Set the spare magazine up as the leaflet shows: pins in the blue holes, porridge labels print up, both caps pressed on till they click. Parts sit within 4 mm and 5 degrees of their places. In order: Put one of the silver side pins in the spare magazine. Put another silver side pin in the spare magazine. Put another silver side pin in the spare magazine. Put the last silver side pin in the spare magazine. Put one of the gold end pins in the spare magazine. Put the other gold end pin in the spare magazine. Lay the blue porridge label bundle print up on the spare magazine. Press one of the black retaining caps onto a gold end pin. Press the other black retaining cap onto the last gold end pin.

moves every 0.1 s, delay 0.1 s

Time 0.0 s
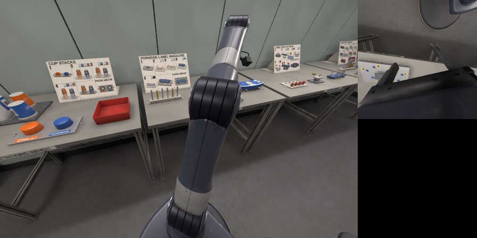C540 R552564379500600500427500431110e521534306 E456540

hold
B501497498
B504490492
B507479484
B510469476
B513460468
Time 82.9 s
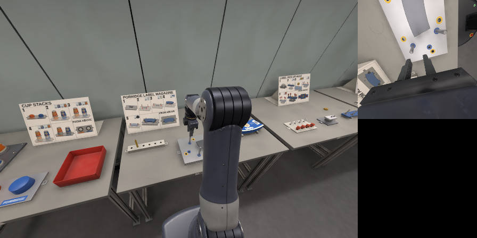C539 R518636383500600500523500403032e527538308 E486539

R453499498
R454499498
R454499497
R456499497
R456499498
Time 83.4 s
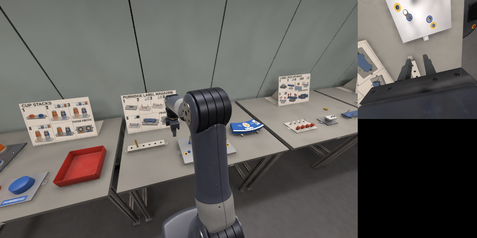C539 R492636382500600500524500403032e517540309 E486539

R455500498
R455501498
R454500498
R455499498
R454499498
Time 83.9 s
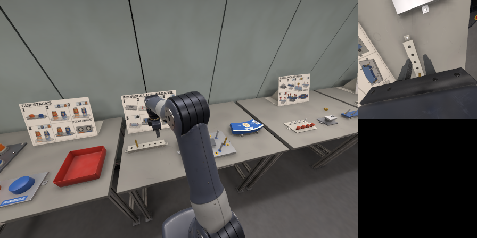C539 R467636381500600500524500403032e506545313 E486539

R455500498
R454500498
R455500498
R456503497
R468516498
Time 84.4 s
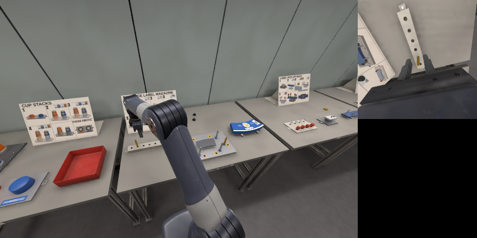C539 R442636380500600500524500403032e492554317 E486539

R479529498
R491535499
R498535499
R502529500
R501522500
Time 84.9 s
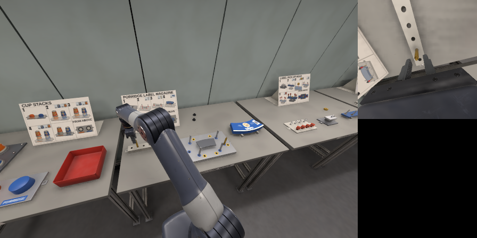C539 R431651380500600500524500403032e484563320 E486539

R501516499
R501510499
R502505499
R501503500
hold
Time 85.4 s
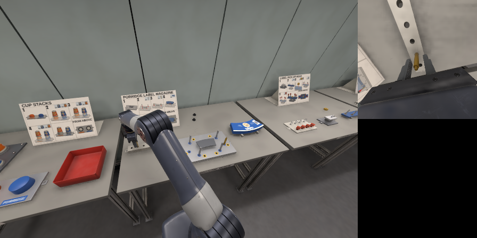C539 R431660380500600500524500403032e483566322 E486539

hold
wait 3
R502498500
hold
hold
R502499499
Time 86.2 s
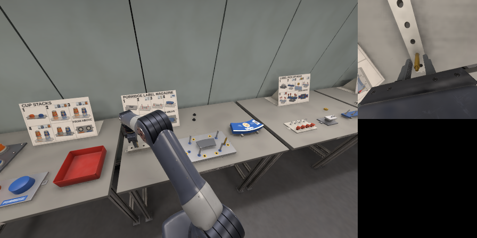C539 R431660380500600500524500403032e483566322 E486539

hold
R501499499500500500468
hold
hold
hold
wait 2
